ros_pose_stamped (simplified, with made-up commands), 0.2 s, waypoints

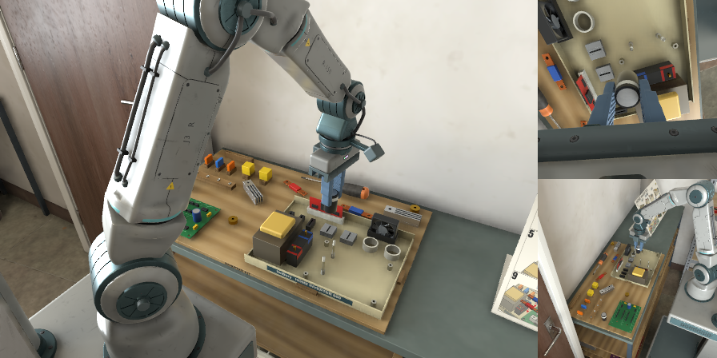R 476 -109 175, -1 0 -100, -99 14 1, 26. Base. Camera -158 -390 702, 67 47 -57, 56 -83 -2
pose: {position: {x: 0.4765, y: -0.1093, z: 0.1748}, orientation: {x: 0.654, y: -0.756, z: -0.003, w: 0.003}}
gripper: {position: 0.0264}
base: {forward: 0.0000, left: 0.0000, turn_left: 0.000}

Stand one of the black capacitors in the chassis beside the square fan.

pose: {position: {x: 0.4985, y: -0.1576, z: 0.1757}, orientation: {x: 0.531, y: -0.847, z: -0.002, w: 0.006}}
gripper: {position: 0.0001}
